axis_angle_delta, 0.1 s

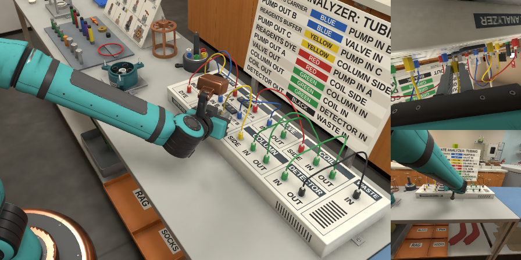R 698 -240 102, 88 32 -35, -34 94 0, 14. Camera 105 -848 769, 48 59 -65, 78 -63 0

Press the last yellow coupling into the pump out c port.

position: 0.0 0.0 0.0; gripper: 0.0
